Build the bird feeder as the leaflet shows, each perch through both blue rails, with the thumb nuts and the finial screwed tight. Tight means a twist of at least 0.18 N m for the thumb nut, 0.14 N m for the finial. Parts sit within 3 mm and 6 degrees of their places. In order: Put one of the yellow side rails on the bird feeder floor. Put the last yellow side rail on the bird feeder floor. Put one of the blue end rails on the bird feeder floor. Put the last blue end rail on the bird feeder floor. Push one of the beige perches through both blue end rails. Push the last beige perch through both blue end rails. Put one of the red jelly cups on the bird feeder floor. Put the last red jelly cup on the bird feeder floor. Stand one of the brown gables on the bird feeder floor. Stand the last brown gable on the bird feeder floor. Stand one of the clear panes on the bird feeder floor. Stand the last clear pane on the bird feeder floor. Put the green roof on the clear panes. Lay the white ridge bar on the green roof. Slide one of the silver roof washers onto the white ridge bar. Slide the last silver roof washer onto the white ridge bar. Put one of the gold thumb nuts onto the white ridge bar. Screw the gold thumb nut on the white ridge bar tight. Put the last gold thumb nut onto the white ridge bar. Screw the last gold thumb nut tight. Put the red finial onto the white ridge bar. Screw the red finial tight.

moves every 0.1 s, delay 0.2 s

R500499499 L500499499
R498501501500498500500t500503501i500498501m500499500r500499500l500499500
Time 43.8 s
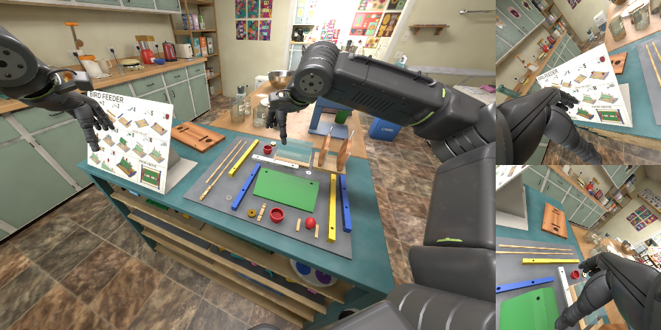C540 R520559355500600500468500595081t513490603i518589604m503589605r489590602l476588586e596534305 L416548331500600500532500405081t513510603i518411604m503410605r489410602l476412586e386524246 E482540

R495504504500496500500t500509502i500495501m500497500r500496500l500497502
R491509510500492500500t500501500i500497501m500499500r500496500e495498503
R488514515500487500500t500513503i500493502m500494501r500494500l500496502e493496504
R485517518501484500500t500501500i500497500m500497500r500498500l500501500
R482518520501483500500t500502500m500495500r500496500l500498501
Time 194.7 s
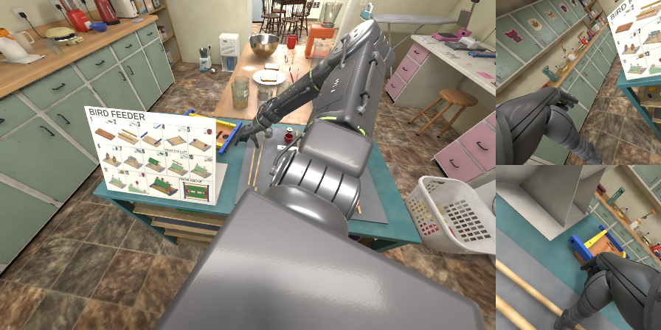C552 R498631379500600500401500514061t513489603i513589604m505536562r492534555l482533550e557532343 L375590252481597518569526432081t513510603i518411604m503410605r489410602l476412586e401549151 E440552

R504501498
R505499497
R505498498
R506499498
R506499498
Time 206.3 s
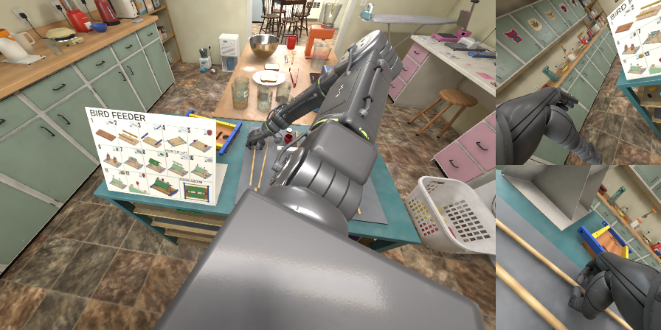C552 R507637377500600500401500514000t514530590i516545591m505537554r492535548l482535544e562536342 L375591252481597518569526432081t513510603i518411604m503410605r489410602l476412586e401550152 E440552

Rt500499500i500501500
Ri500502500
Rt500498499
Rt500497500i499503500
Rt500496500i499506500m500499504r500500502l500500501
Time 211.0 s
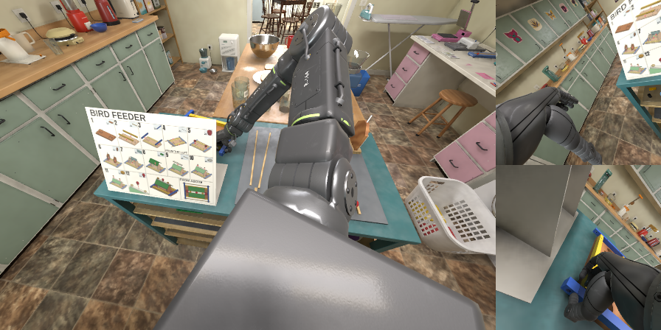C552 R471631371500600500406500535018t514518591i514561591m505537562r492534556l482533550e537528349 L375591251481597518569526432081t513510603i518411604m503410605r489410602l476412586e401550151 E440552

hold
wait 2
Rt500503500i500497500
Rt500505500i500495500
hold
Ri500495500
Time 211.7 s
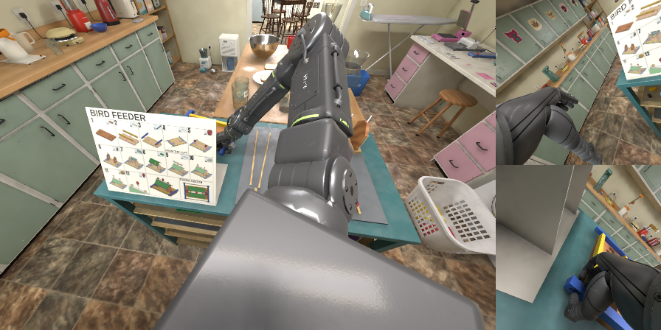C552 R471633371500600500407500535017t514519591i514560591m505537562r492534556l482533550e537531350 L375591251481597518569526432081t513510603i518411604m503410605r489410602l476412586e401550151 E440552

Ri500495500
Rt500501500i500495500
Rt501502500i501495500
Rt501503500i501495500
Rt500504500i500499500
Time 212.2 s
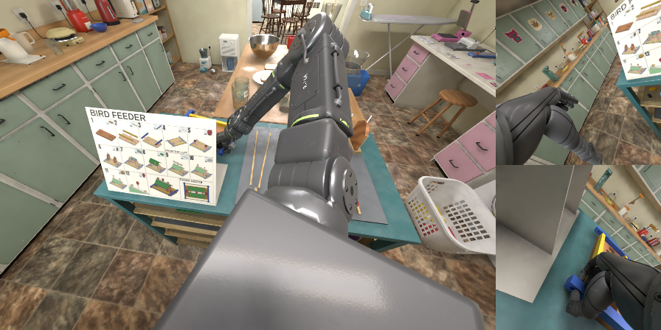C552 R471633371500600500407500535008t514524591i515552592m505537562r492534556l482533550e537531350 L375591251481597518569526432081t513510603i518411604m503410605r489410602l476412586e401550151 E440552

Rt500502498i500498498
Rt500505497i501495496m500500498r500500498l500500498
Rt501507496i502491495m500500497
Rr500500497l501500498
Rt501508497m500500497l501501498
Rm500500497r500500498
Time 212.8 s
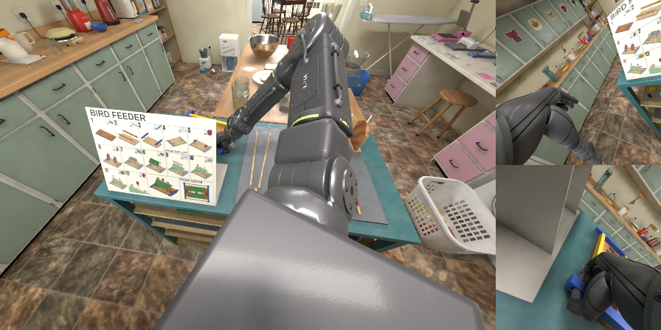C552 R471633371500600500407500536005t515526590i516550591m505537560r492534554l482533548e537531350 L375591251481597518569526432081t513510603i518411604m503410605r489410602l476412586e401550151 E440552

Rr499500498l500500498
Rm500500497r499500498l500500498
hold
Rm500500498r500500498l500500498
hold
Rm500501498r500501498l500501498
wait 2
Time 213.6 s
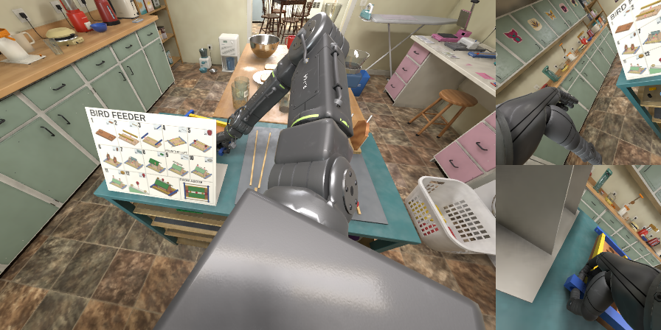C552 R471633371500600500407500536005t515526590i516550591m505537554r492534549l482534544e537531350 L375591251481597518569526432081t513510603i518411604m503410605r489410602l476412586e401549151 E440552

R502499499
R504498500501499500500r500501499
R506499502501498500500
R508499504500497500500
R508499505500496500500
R508499505500496500500
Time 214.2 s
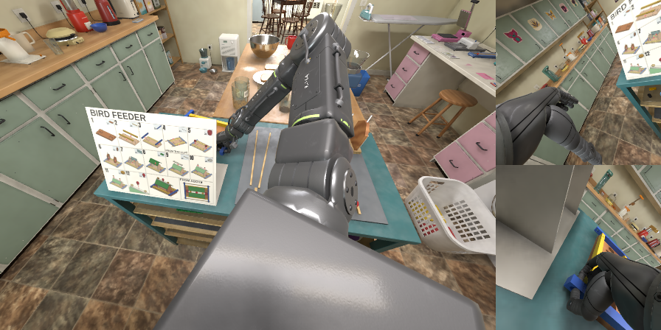C552 R473633371500600500406500534006t515526590i516550591m505538553r492535548l482535543e538531350 L375591252482597518569526432081t513510603i518411604m503410605r489410602l476412586e401550152 E440552

R508499504500497500500
R509499504500497500500
R509499505500497500500
R509499505500497500500
R508499505500497500500
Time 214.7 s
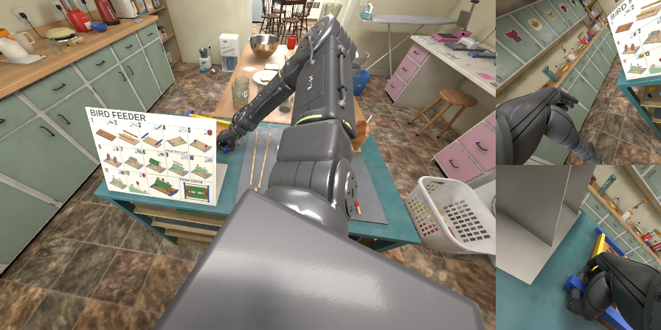C552 R476633374500600500404500529006t515526590i516550591m505538553r492535548l482535543e541532349 L375591251482597518569526432081t513510603i518411604m503410605r489410602l476412586e401550151 E440552

R508499505500496500500
R508499505500496500500
R508499504500497500500
R507499503500497500500
R506499502
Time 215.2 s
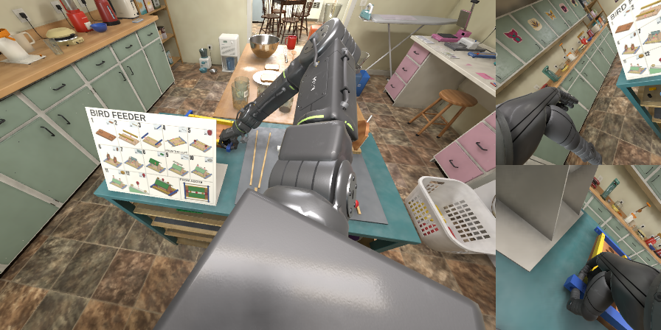C552 R479633376500600500403500523006t515526590i516550591m505538553r492535548l482535543e543533349 L375591251481597518569526432081t513510603i518411604m503410605r489410602l476412586e401550151 E440552

R504499500
hold
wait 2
R502499499
R503499500500499500500
R504499501
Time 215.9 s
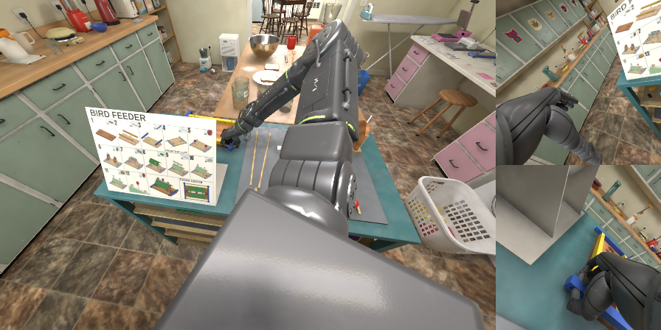C552 R481633377500600500402500521006t515526590i516550591m505538553r492535548l482535543e545533349 L375591251481597518569526432081t513510603i518411604m503410605r489410602l476412586e401550151 E440552

R505499502501498500500
R505499503501498500500
R505499504500498500500
R505499504500498500500
R505500504500498500500
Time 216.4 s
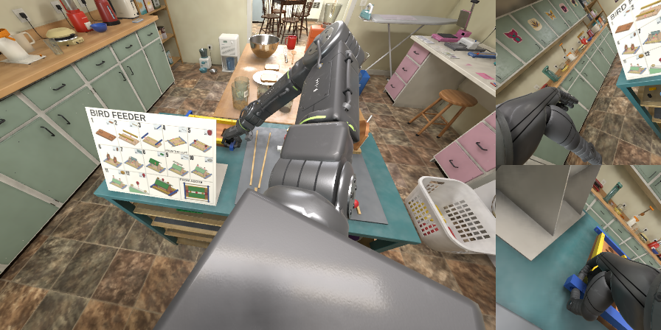C552 R482633378500600500402500519006t515526590i516550591m505538553r492535548l482535543e546534349 L375591252481597518569526432081t513510603i518411604m503410605r489410602l476412586e401550151 E440552

R505500503
R504499501500499500500
hold
Rt501506498i500493497r500501499
R501499499t500502499i500498499r500501500
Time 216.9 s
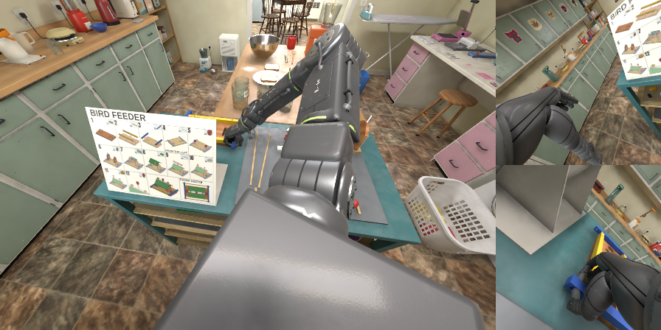C552 R484633380500600500401500517006t515526590i516550591m505538553r492535548l482535543e546535348 L375591252481597518569526432081t513510603i518411604m503410605r489410602l476412586e401550151 E440552

Rt500499500i500501500r500499500
Rt500498500r500499500
Rt500497500i500502500
Rt500497500i500502500
Rt500495500i500507500m500500501r500500501l500500501
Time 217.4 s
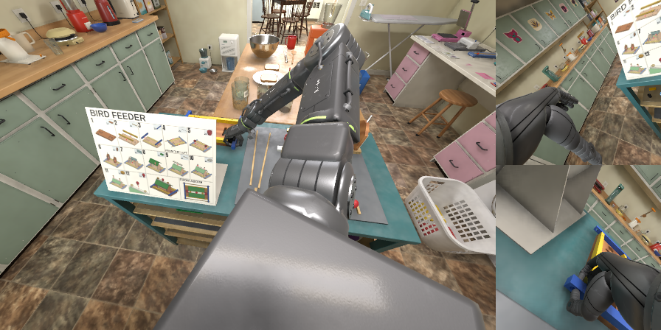C552 R484633380500600500401500516008t514524590i515551592m505538553r492535547l482535543e546534348 L375591251481597518569526432081t513510603i518411604m503410605r489410602l476412586e401550151 E440552

Ri499507500m500499505r500499503l501498502
Rm500500505l500499504
Rm500500505r500499506l500499503
Rm500500505
Rl500500501
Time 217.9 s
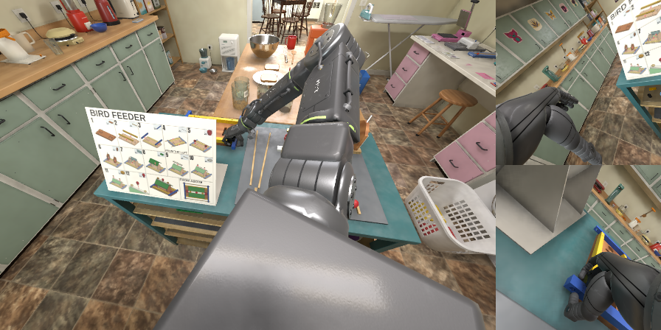C552 R484633380500600500401500517017t514519590i515559592m505537557r492534550l482533546e546534348 L375591252481597518569526432081t513510603i518411604m503410605r489410602l476412586e401550151 E440552

Rr500500502l500500501
Rm500500501l500500501
Rl500500501
Rl500500501
Rl501500502
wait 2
R501494499
R501488499
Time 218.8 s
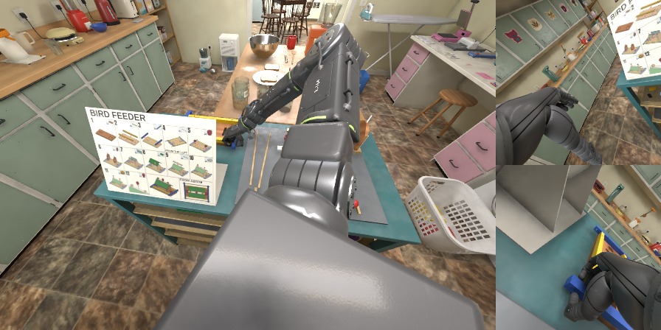C552 R484633380500600500401500517017t514519590i514559592m505537562r492534555l482533549e546534348 L375591252481597518569526432081t513510603i518411604m503410605r489410602l476412586e401550151 E440552

R500483499
R502482498t500503500i500497500
R512486494500499500500t500505500i500496500
R524492490i500496500
R531496486500498500500t500501500i500498499
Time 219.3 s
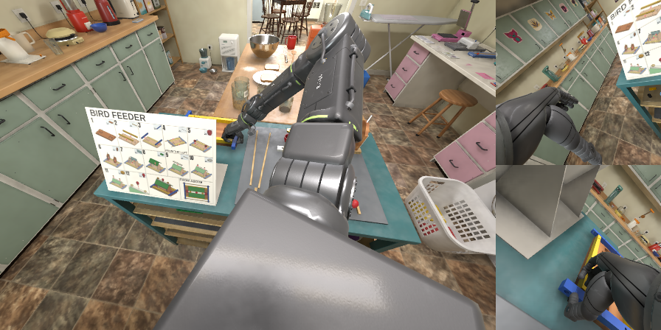C552 R484628380500600500401500517015t514520590i514558592m505537562r492534555l482533550e546530347 L375591252481597518569526432081t513510603i518411604m503410605r489410602l476412586e401550151 E440552

R533500484500498500500t500503499i501496498m500500499r500500499l500500499
R532507483t500501500i500499500m500500501r500500501l500500501
R530514484500498500500t500501499i500497499m500499500r500501500l500499500
R529518485t500500501i499501501m500500501r500500501l500500501
R528517486i500501501
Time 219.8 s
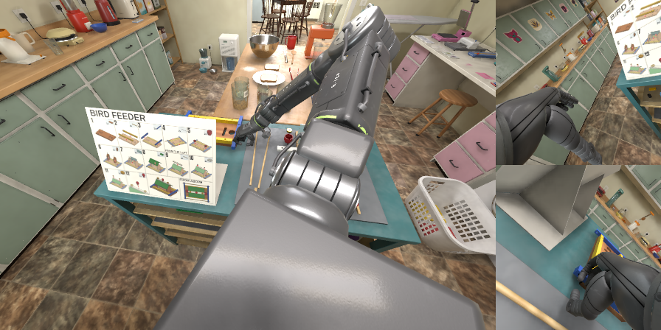C552 R497628374500600501401500514008t514524590i515554591m505537562r492534555l482533550e556528343 L375591252481597518569526432081t513510603i518411604m503410605r489410602l476412586e401550152 E440552

R520511490499499499500
hold
hold
hold
hold
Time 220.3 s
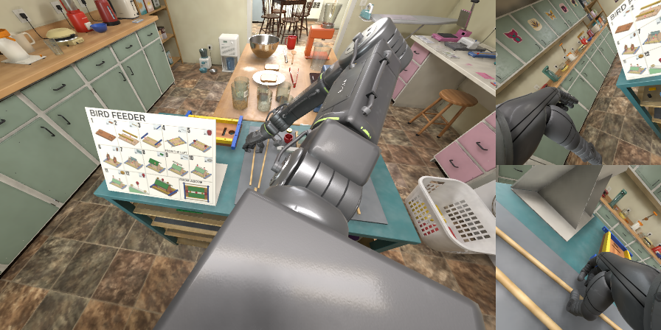C552 R505634370500600500401500512009t514524591i515555592m505537562r492534556l482533550e562531340 L375591252481597518569526432081t513510603i518411604m503410605r489410602l476412586e401550152 E440552

hold
R503501499501499500500
R504504499
R504506499500499500500
R503507498500499500500
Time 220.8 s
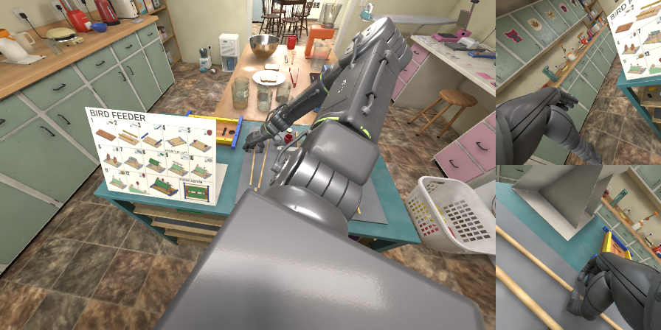C552 R506634370500600500401500512009t514524591i515555592m505537562r492534556l482533550e562531340 L375591252481597518569526432081t513510603i518411604m503410605r489410602l476412586e401550152 E440552

R502507498
R501507498
hold
hold
hold
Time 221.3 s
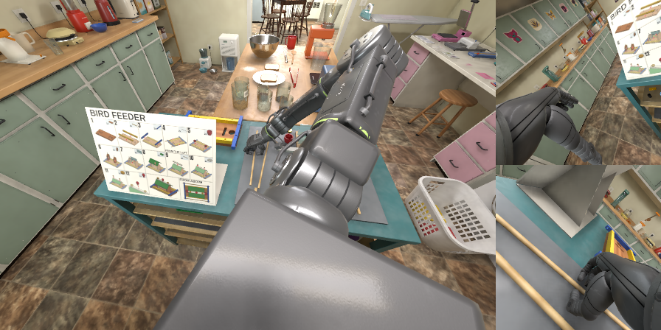C552 R507637370500600500401500511009t514524591i515554592m505537562r492534556l482533550e562533341 L375591252481597518569526432081t513510603i518411604m503410605r489410602l476412586e401550152 E440552

R500501499t500505499i500495500
hold
R501501499
Rt500502500i500496500
Ri500496501
Rt500501501i500496501
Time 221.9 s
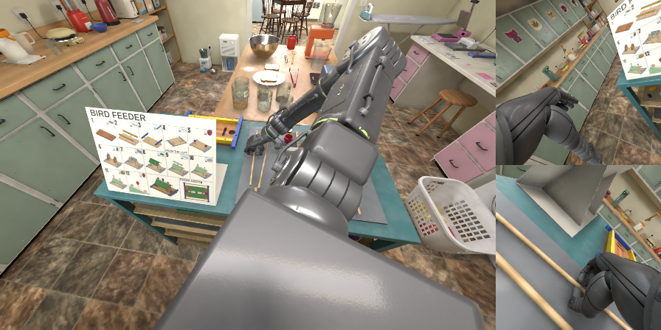C552 R506638370500600500401500511002t514529590i515550591m505537562r492534556l482533550e562534341 L375591252481597518569526432081t513510603i518411604m503410605r489410602l476412586e401550152 E440552

Rt500503500i500498501
Rt500501499i500499499r500500499
Rt501503498i501497498m500500497r500500498l500500498
Rr500500497
Rt501504498i501496499
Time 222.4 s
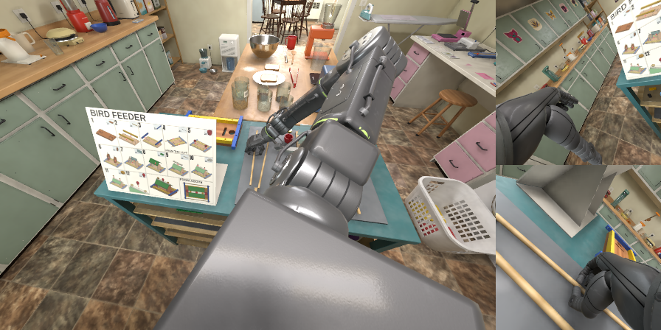C552 R507638370500600500401500511000t514530590i515547591m506537562r492534555l482533550e562534341 L375591252481597518569526432081t513510603i518411604m503410605r489410602l476412586e401550152 E440552

Rm500500497r500500498l501500498
Rr500500498
Rm500500497r500500498l500500498
Rm500500497r500500498l500500498
hold
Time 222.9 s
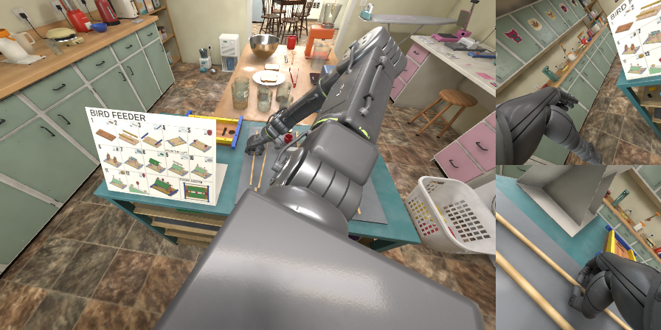C552 R507638370500600500401500511000t515530590i516546591m506537558r492533552l483533547e562534341 L375591252481597518569526432081t513510603i518411604m503410605r489410602l476412586e401550152 E440552

Rt500503499m500500498r500501498l500501498
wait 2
R501500499
R501498499r499501499
R502496499
R501494499e503498497
